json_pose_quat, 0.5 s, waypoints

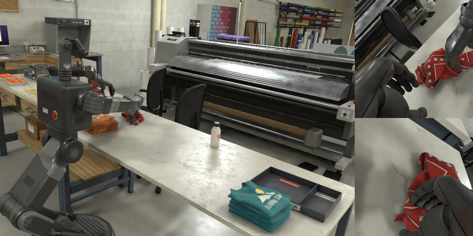R 605 146 19, 0 0 -100, 41 91 0, 48, tips 15 15 124, 21 78 126, 4 78 125, -13 79 122, -28 82 109. L 527 310 191, 14 -4 -99, -94 31 -15, 36, tips 15 -21 124, 21 -72 126, 4 -73 125, -12 -73 122, -28 -75 109. Base. Camera -858 -1490 778, 73 60 -31, 65 -76 6
{"right": {"position": [0.605, 0.146, 0.019], "rotation": [0.002, 0.212, 0.977, -0.001], "gripper": 0.048, "thumb": [0.015, 0.015, 0.124], "index": [0.021, 0.078, 0.126], "middle": [0.004, 0.078, 0.125], "ring": [-0.013, 0.079, 0.122], "little": [-0.028, 0.082, 0.109]}, "left": {"position": [0.527, 0.310, 0.191], "rotation": [0.044, -0.586, 0.807, -0.060], "gripper": 0.036, "thumb": [0.015, -0.021, 0.124], "index": [0.021, -0.072, 0.126], "middle": [0.004, -0.073, 0.125], "ring": [-0.012, -0.073, 0.122], "little": [-0.028, -0.075, 0.109]}, "base": [0.000, 0.000, 0.000]}

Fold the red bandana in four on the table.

{"right": {"position": [0.604, 0.146, 0.012], "thumb": [0.015, 0.015, 0.125], "index": [0.021, 0.078, 0.125], "middle": [0.003, 0.078, 0.126], "little": [-0.027, 0.082, 0.109]}, "left": {"position": [0.527, 0.309, 0.191], "rotation": [0.045, -0.585, 0.807, -0.065], "gripper": 0.037, "thumb": [0.015, -0.021, 0.125]}, "base": [0.000, 0.000, -0.001]}
